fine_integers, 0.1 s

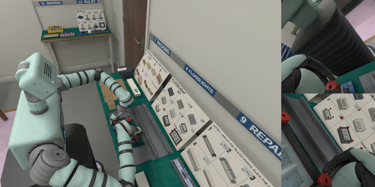R 477 -71 58, -1 -1 -100, 97 23 -1, 24, tips 12 21 104, 18 58 105, 3 57 105. L 381 81 59, 0 -1 -100, 93 38 0, 17, tips 15 -24 104, 18 -52 105, 3 -55 105. Base. Camera 268 -573 920, 30 68 -67, 93 -38 4
47663,-7136,5779,-19492,-24565,188,2403,1235,2093,10446,1753,5764,10517,282,5747,10519,38070,8106,5894,17500,26065,-101,1710,1465,-2414,10425,1837,-5248,10472,298,-5520,10490,0,0,0

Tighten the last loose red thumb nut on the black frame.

47585,-7345,5816,-13203,-28405,103,3043,1244,1763,10443,1762,6065,10504,282,6090,10515,38188,7891,5947,20454,23841,-115,239,1365,-2614,10425,1837,-5148,10472,298,-5420,10490,0,0,0
